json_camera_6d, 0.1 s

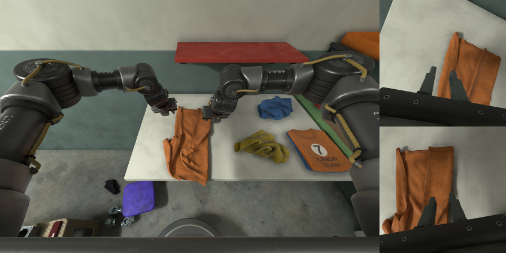R 101 -39 669, -8 23 97, 99 -6 10, 27. L -106 -77 719, 11 21 97, 99 -13 -9, 28. Base. Head 0 49. Camera 1393, 0 -66 -75
{"right": {"position": [0.101, -0.039, 0.669], "rotation": [-0.079, -0.972, 0.221, 0.994, -0.059, 0.096], "gripper": 0.027}, "left": {"position": [-0.106, -0.077, 0.719], "rotation": [-0.105, -0.970, 0.220, 0.988, -0.127, -0.088], "gripper": 0.028}, "base": [0.000, 0.000, 0.000], "head": [-0.002, 0.850]}

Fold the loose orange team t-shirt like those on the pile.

{"right": {"position": [0.084, -0.001, 0.638], "rotation": [-0.137, -0.957, 0.257, 0.983, -0.100, 0.151], "gripper": 0.027}, "left": {"position": [-0.099, -0.109, 0.758], "rotation": [-0.060, -0.984, 0.166, 0.996, -0.070, -0.059], "gripper": 0.028}, "base": [0.000, 0.000, 0.000], "head": [-0.002, 0.850]}
